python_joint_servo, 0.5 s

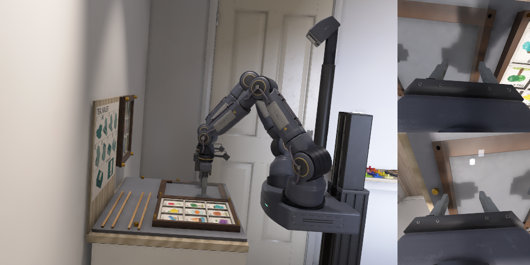R joints -8 32 -23 109 -8 39 -6, 429 -274 897, -1 5 -100, -1 100 5, 72. L joints -53 57 -26 92 11 45 28, 427 -75 896, 0 -5 -100, -1 100 -5, 72. Torso joints 536. Base. Camera 521 1636 1332, -3 -99 -11, -100 2 8
right.servo_j([-0.137, 0.554, -0.404, 1.896, -0.140, 0.678, -0.110])
right.gripper.move(0.072)
left.servo_j([-0.931, 1.002, -0.458, 1.607, 0.200, 0.779, 0.489])
left.gripper.move(0.072)
torso.move(0.536)
base.move(0.000, 0.000, 0.000)

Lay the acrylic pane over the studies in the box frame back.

right.servo_j([-0.104, 0.618, -0.389, 1.875, -0.126, 0.627, -0.123])
left.servo_j([-0.901, 1.051, -0.442, 1.592, 0.200, 0.735, 0.482])
